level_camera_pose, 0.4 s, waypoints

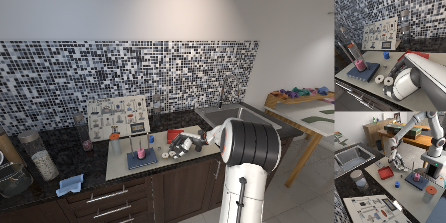R 36 593 612, -66 69 -28, -40 0 92, 18, tips 22 40 176, 22 94 178, 9 64 89, -14 61 79, -31 59 72. Camera 618, 0 46 89, 100 0 0
R509648403434569472460500592018t500500500i500500500m500500500r500500500l500500500

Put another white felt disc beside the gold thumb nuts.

R509648403434569472460500592023t500496500i500504500l501499500
